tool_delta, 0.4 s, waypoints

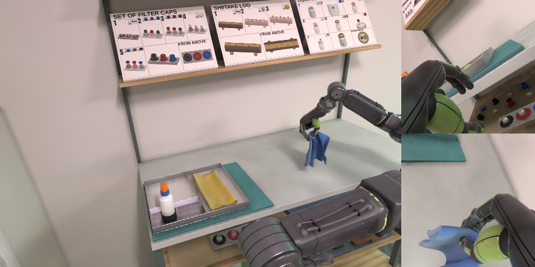R 437 514 1011, 12 99 -8, -84 14 52, 0, tips 15 42 123, 23 55 125, 6 55 124, -10 43 56, -22 42 51. L 152 698 641, -27 71 65, 28 70 -66, 52, tips 15 -13 124, 23 -80 125, 6 -81 125, -10 -40 66, -21 -39 60. Base. Camera 699, -4 41 91, 100 9 0

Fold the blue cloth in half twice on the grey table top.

R500500500500500500500t502515494i498491497m500494497r500500500l500500500 L500500500500500500501t500500500i500499500m500500500r500500500l499501500 B500500500
